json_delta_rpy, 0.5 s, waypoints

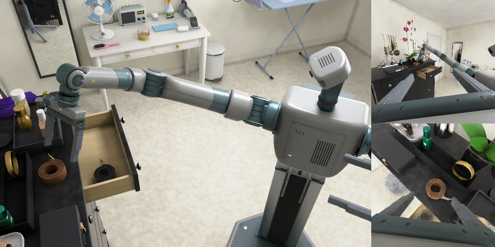R 595 -773 260, 44 -7 -89, -17 -99 -1, 122. L 458 71 396, -13 -99 -7, -98 12 15, 128. Camera 1119 -62 1085, -67 -31 -67, -42 91 0

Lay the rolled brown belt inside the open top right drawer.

{"right": {"position": {"x": 11.8, "y": -3.9, "z": -0.5}, "rotation": {"roll": -0.4, "pitch": -0.3, "yaw": 2.2}}, "left": {"position": {"x": -1.2, "y": 0.0, "z": 0.3}, "rotation": {"roll": -0.1, "pitch": -0.1, "yaw": 0.0}}}
